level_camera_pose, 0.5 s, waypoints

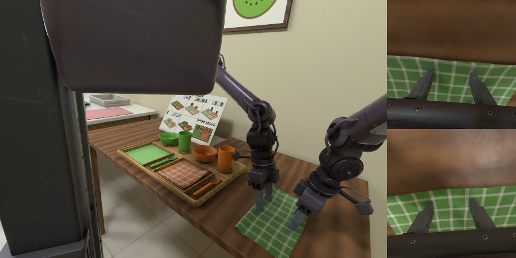R 321 391 424, -17 97 16, -68 0 -73, 60. L 253 390 489, 18 97 -17, 68 0 73, 60. Base. Camera 415, 2 31 95, 100 -7 0
R580598356483597516432500427060 L563598372518597483568500573060 B500500500

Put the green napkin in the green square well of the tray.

R580600356483597516432500427060 L563600372
